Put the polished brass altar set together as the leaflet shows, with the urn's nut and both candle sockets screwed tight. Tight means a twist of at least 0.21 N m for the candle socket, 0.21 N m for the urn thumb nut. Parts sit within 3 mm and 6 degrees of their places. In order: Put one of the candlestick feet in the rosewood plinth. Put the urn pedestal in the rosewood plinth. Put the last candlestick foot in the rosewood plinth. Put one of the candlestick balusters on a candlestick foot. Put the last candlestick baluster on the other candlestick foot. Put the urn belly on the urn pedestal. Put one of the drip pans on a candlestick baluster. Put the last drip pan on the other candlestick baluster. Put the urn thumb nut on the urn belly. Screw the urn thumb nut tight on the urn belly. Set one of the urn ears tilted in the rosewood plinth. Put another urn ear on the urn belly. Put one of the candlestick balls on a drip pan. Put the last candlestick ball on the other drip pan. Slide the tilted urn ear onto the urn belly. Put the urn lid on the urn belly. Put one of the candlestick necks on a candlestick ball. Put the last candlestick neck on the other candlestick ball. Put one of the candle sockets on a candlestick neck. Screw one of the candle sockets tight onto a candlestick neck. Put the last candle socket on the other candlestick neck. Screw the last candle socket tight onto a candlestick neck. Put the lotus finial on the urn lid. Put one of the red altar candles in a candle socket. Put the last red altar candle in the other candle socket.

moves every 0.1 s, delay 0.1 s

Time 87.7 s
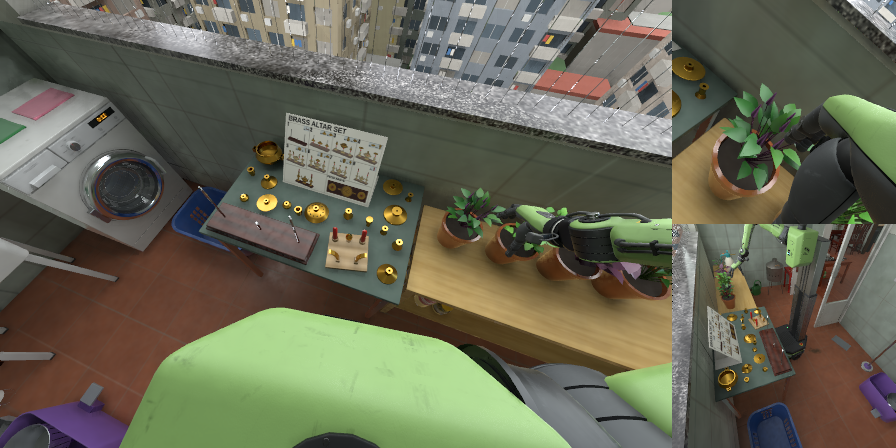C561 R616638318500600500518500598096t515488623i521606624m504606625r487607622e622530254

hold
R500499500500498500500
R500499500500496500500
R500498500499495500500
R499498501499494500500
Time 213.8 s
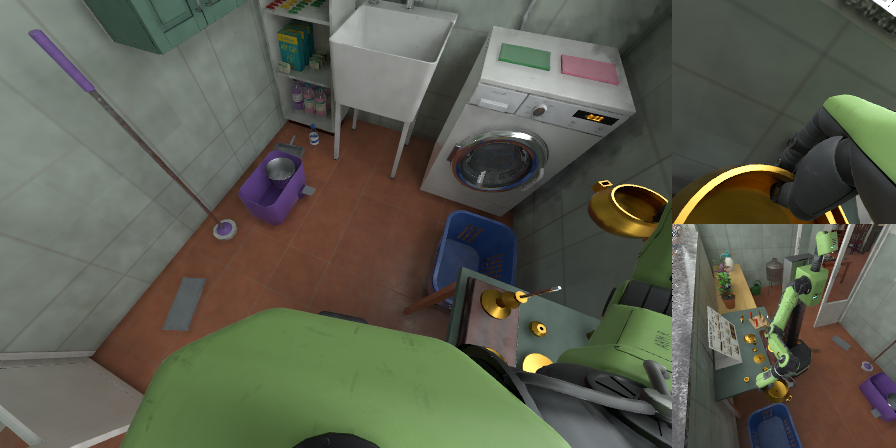C562 R672606306506600505582498443000t515542623i521554626m503552625r487547621e613586257

B508500499
B517500497
B526500496
Rt500531484m502483490r502494497 B535500494
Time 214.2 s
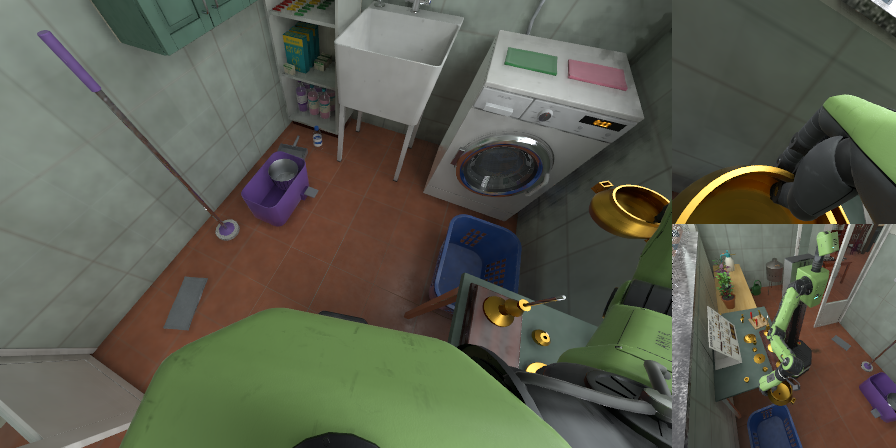C561 R673606306506600505582498443000t515542623i521554626m503552625r487547621e613586258

B542499493
B549499493
B555499495
Ri498470482r501495497 B561499497
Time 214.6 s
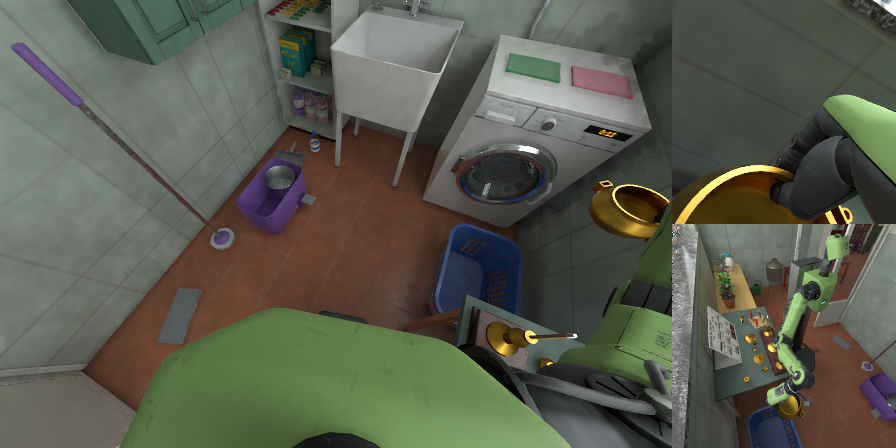C561 R673606306506600505582498443000t515542623i521553626m504552625r488547621e612586256

R499496504502500502500 B565499497
Re500499502 B569499497
Re499496501 B571499498
Re498492500 B573499499
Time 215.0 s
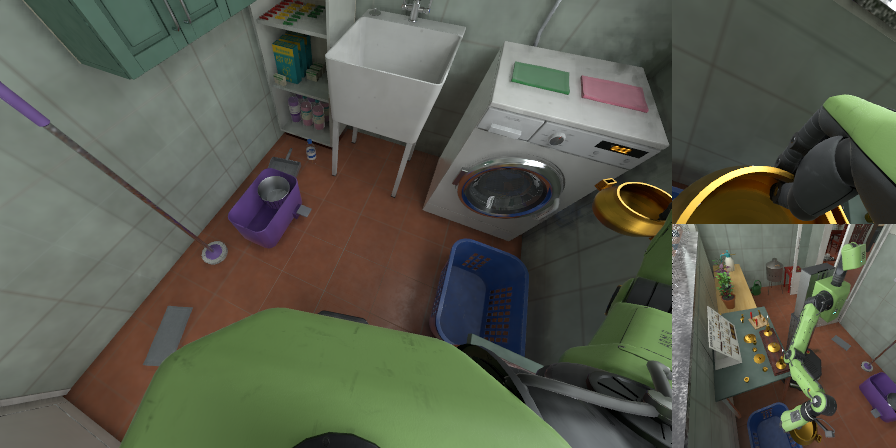C561 R673603306505600505582499443000t515542623i521553626m504552625r487547621e613584255

Re498493501 B574499500
Re498494501 B573499500
Re498494501 B571499501
Re498493501 B568499501
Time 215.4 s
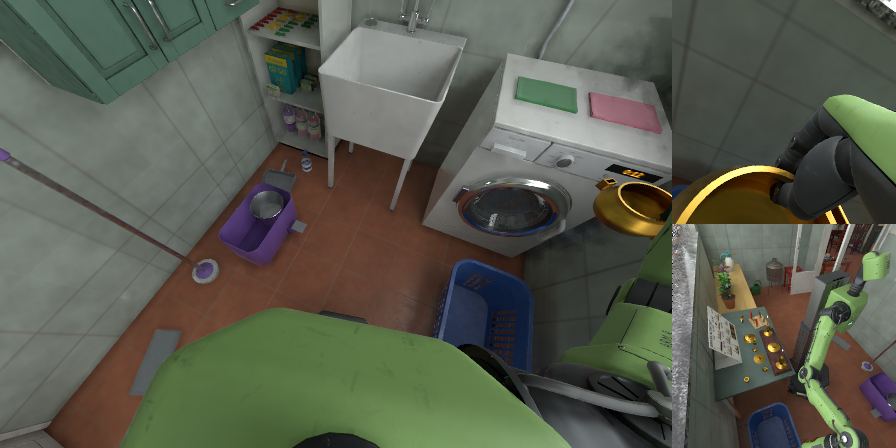C562 R673603305505600505582499443000t515542623i521553626m504552625r487547621e613584255

Re498493501 B565499502
Re498493501 B561499502
Re498493501 B555499503
Re498493501 B548500503
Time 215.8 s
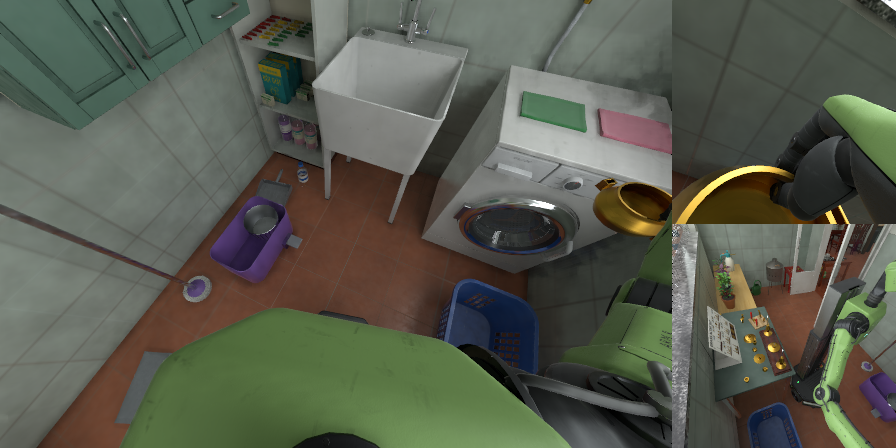C562 R673604305505600505582499442000t515542623i521553626m504552625r487547621e613584255

Re498493501 B541500502
Re498493501 B534500501
Re498493501 B526499500
Re498493501 B517499500
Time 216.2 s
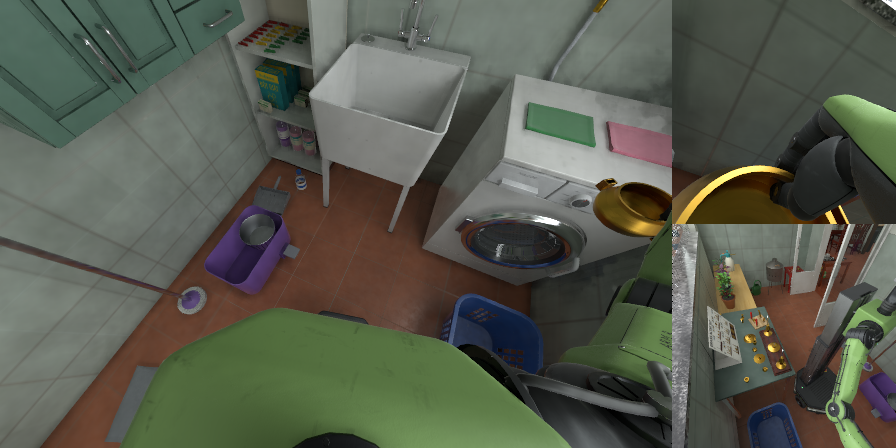C562 R673604305505600505582498442000t515541623i521553626m504552625r487547621e613584257

Re498493501 B508499501
Re498493501 B502499499
Re498493501 B500499494
Re498493501 B500499486
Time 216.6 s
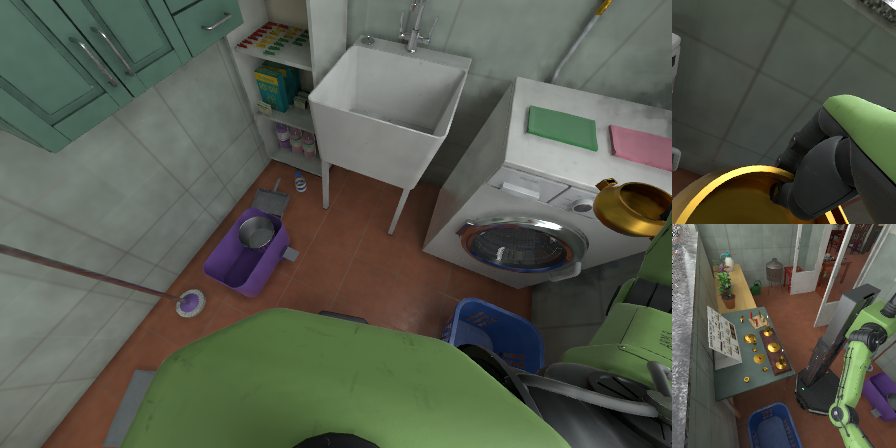C561 R673603305505600505582499442000t515541623i521553626m504552625r487547621e613584259

Rm501483489e498493501 B500499479
Re498493501 B500499473
Re498493501 B500499468
R499494501e498493501 B499499463
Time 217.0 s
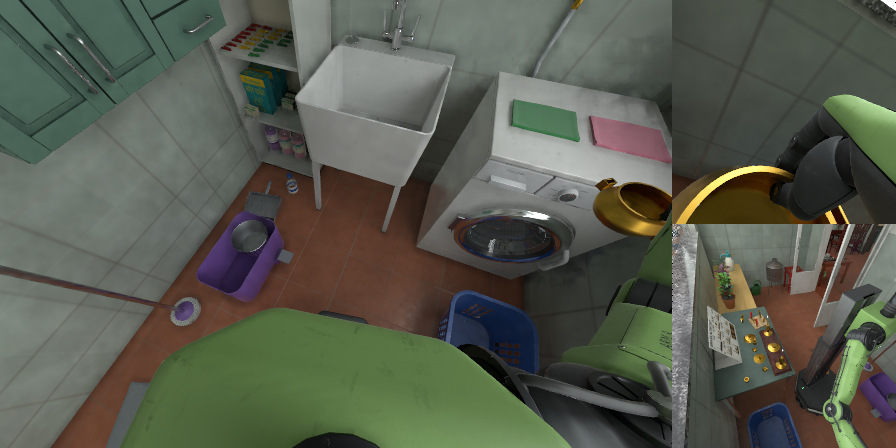C561 R673604305505600505582499442000t515541623i521553625m505552625r487547621e613584260

Re498493501 B499499458
Re498493501 B500499452
R500495501e498493501 B500499447
Re498493501 B500499443
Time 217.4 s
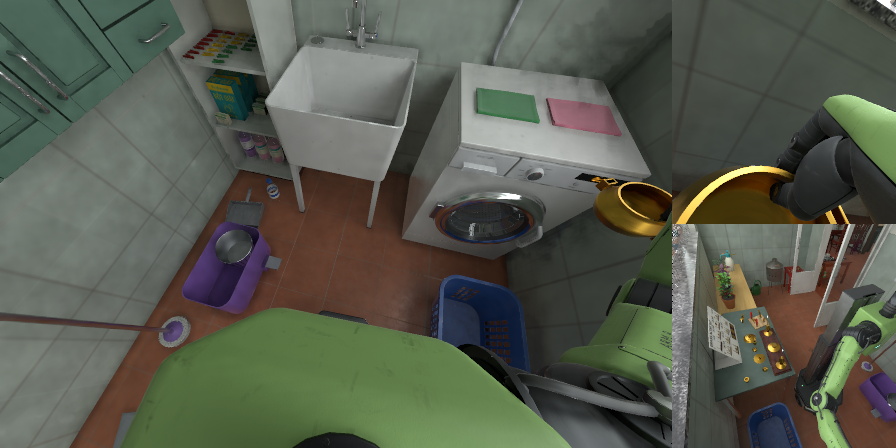C561 R673603305505600505582498442000t515541623i521553625m505552625r487547621e613584261

Re498493501 B500499438
R499494501e498493501 B500499433
Re498493501 B499499429
Re498493501 B499499426
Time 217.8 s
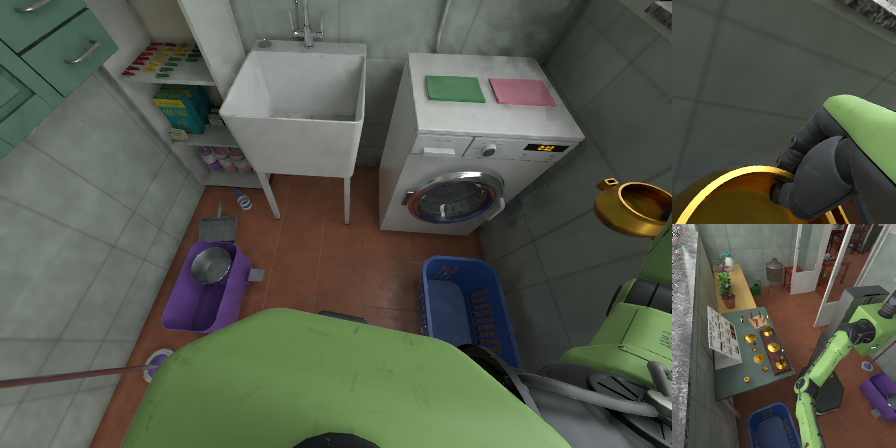C561 R673603305505600505582498442000t515541623i521553626m505552625r487547621e613584261

Re498493501 B500499422
Re498493501 B500499420
R499494501501500502500e498493500 B499499418
Re498493500 B499499416
